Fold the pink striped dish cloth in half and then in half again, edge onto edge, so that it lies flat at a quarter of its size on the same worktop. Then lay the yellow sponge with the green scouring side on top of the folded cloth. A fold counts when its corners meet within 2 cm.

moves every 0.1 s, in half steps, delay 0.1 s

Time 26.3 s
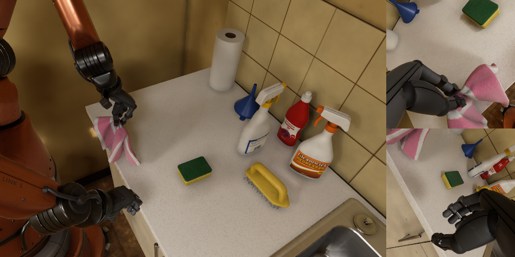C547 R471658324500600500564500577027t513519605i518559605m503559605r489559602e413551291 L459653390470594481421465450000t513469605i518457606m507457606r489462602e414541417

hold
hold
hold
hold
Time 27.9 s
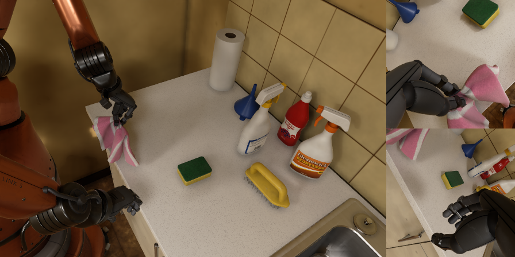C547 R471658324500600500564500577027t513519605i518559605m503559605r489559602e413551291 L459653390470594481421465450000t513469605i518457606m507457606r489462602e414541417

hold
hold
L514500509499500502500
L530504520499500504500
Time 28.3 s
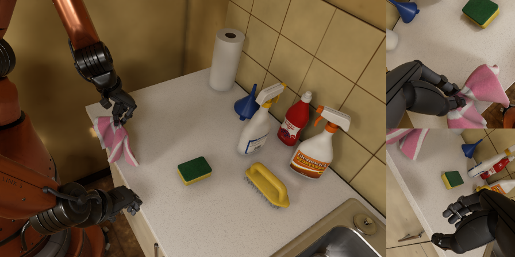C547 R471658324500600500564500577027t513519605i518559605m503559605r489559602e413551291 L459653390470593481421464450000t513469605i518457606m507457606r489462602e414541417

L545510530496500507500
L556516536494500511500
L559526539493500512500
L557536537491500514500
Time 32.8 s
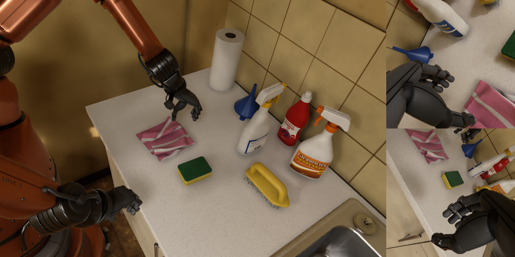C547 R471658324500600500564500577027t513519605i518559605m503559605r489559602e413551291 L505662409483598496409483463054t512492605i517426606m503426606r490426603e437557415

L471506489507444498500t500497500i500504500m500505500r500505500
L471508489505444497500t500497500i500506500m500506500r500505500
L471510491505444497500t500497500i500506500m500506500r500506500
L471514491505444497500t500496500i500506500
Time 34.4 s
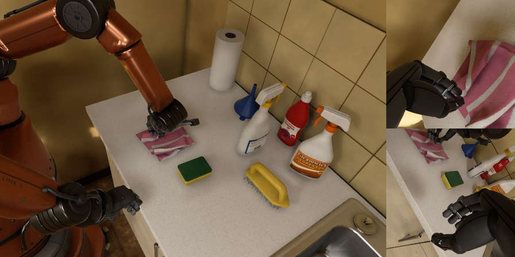C547 R471658324500600500564500577027t513519605i518559605m503559605r489559602e413551291 L486678403500600500547500412002t513468604i517454605m503453605r490452602e451573392

hold
hold
L496522502511502509500t500504500i500496500m500495500r500495500
L495542503523500516500
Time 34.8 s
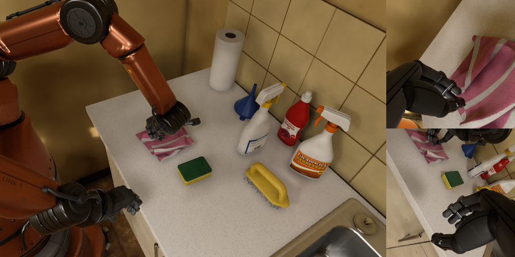C547 R471658324500600500564500577027t513519605i518559605m503559605r489559602e413551291 L486680403500600501554501416004t512469605i517452605m503453605r490452602e453577391

L498544499524500515500
L501532498516500508500
L498522499507500504500
L496514502t500505500i500495500m500495500r500495500
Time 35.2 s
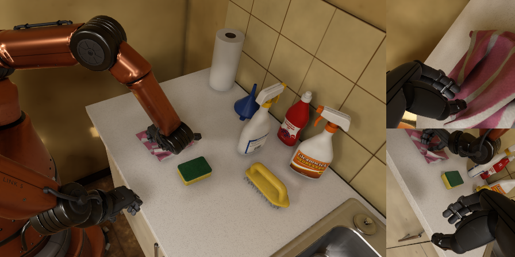C547 R471658324500600500564500577027t513519605i518559605m503559605r489559602e413551291 L485688403490598516553519417012t512473605i517449605m503448605r490448602e456589385

L495508506497500497500t500506500i500494500
L492504509494500498500t500506500
L491504511493500496500t500511500i500493500m500493500r500493500
L490502512493500496500i500495500m500495500r500495500
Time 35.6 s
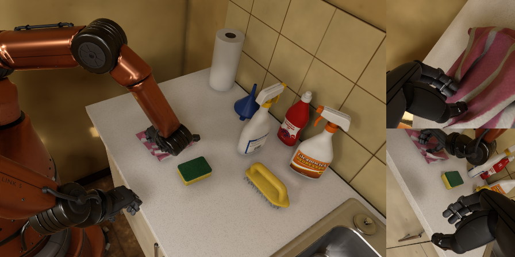C547 R471658324500600500564500577027t513519605i518559605m503559605r489559602e413551291 L485689404491599514554516417020t512476604i517443605m503443605r490443602e456588386

L491502514493500496500t500516499i500490500m500490500r500490500
L493502512495502496500t500511499i500495500m500496500r500496500
L493502512497502497500t501518499i500490500m500490500r500490500
L494502511496500499500m500493500r500493500
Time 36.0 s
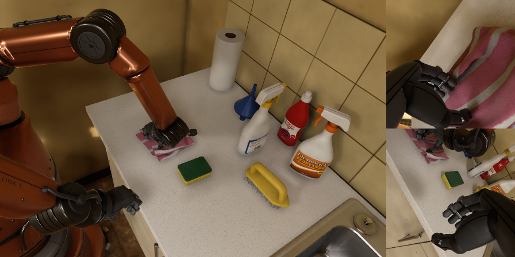C547 R471658324500600500564500577027t513519605i518559605m503559605r489559602e413551291 L483689407495599509553511416043t512490603i518434605m503435606r490434602e455584390

L494502511t501519498i500489500m500488499r500488500
L494502511498500499500i500493500m500493500r500493500
L494502511t501516497i500490500m500489500r500490500
L494500511t500510498i500493500r500493500
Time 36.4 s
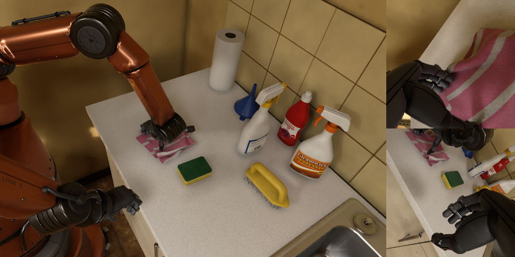C547 R471658324500600500564500577027t513519605i518559605m503559605r489559602e413551291 L482690409495600507554508416071t513507602i518424605m503424605r490423602e455583392

L493500512500500500500t501510497i500490499m500489500r500491500
L493500512498500499500i500493499r500493500
L492496509495500496500t500499500r500494500
L492492506491500495500t499493503
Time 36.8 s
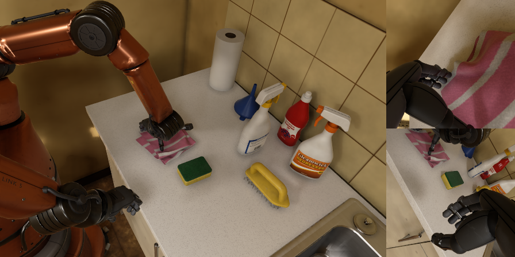C547 R471658324500600500564500577027t513519605i518559605m503559605r489559602e413551291 L480690411496600506554507416080t514520599i518411604m503411606r490412602e454581394

L490488512491500495500t499491504e490476512
L487484518494500495500
L487472518498500499500
L491462514503500503500
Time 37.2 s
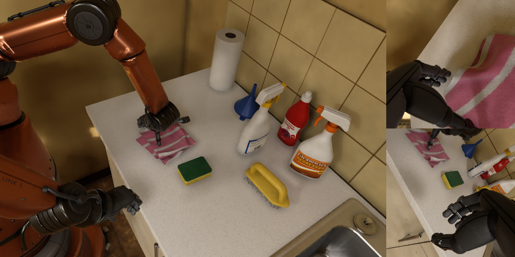C547 R471658324500600500564500577027t513519605i518559605m503559605r489559602e413551291 L478687414500600501554500416080t513511603i518411604m503411606r489410602e452575397

L499454504
L504456495502500501500
L504472493502500501500
hold
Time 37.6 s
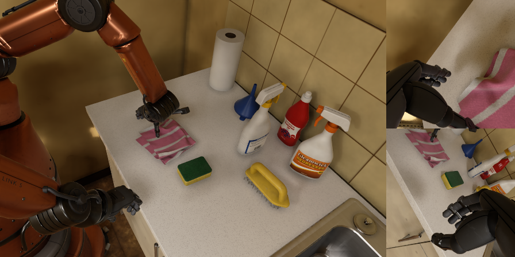C547 R471658324500600500564500577027t513519605i518559605m503559605r489559602e413551291 L478679415499600502554502416080t513511603i518411604m503411606r489410602e449570398

hold
L500500500
L500498500498498499500t500495501i500505501m500506499r500506500
L502498491489496491500t500488501i500512501m500512500r500512500
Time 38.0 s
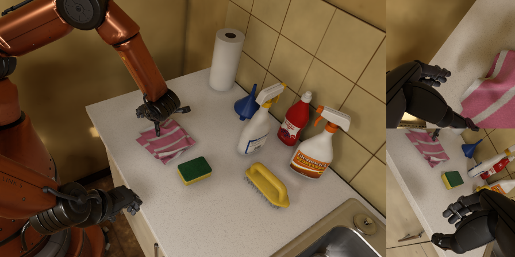C547 R471658324500600500564500577027t513519605i518559605m503559605r489559602e413551291 L478678414498600503554503416080t513511603i518411604m503411606r489410602e449570397

L507498480479494485500t500486501i500513501m500512500r500511500
L511496471476492482500t499487500i500511500m500512500r500511500
L512496463475490480500t499488500i500511500m500512500r500511500
L514498455475490480500t500488500i500511500m500512500r500511500
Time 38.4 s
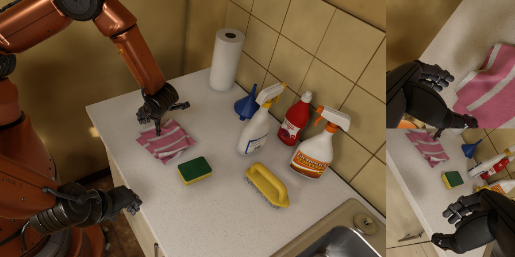C547 R471658324500600500564500577027t513519605i518559605m503559605r489559602e413551291 L480677410508599490557488419060t513497605i518425606m503424605r490423602e446566401

L517502454474490481500t500489500i500511500m500511500r500511500
L516506456473492480500t500496500i500501500m500501500r500506500
L515510460473492480500t501487498i500506499m500503499r500506500
L512512466474492481500t500500499i500502500m500501500
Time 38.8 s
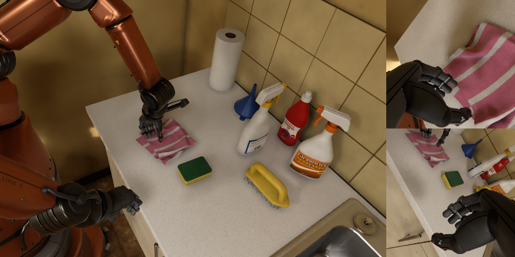C547 R471658324500600500564500577027t513519605i518559605m503559605r489559602e413551291 L484678400524593473559464428035t512485605i518437606m503436605r490436603e444563405

L510508475476492482500t501491498i500509498m501505499e496502530
L506504487486494489500t500503501i500501500m500502500e495502525
L503500497495498496500t500493499i500504499e498500512
Lt499504501i500497501
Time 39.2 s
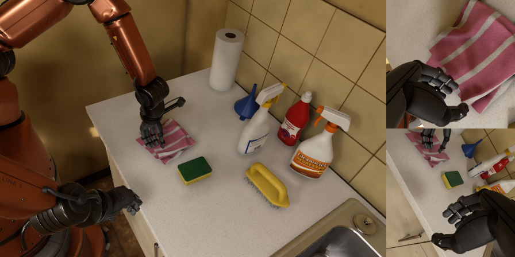C547 R471658324500600500564500577027t513519605i518559605m503559605r489559602e413551291 L487679394537584460557446438025t513478603i518442604m503439605r490439602e443564410

hold
hold
L499500502
hold
